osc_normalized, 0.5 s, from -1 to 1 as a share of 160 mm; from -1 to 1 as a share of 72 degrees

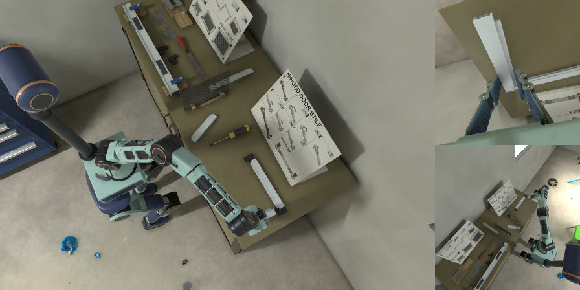R 477 -516 64, 43 1 -90, 0 100 1, 32. Base. Camera 234 -600 1355, 16 33 -93, 88 -47 -1

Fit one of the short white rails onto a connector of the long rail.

[-0.021, -0.092, -0.190, 0.000, 0.000, 0.000, 1.00, 0.000, 0.000, 0.000]
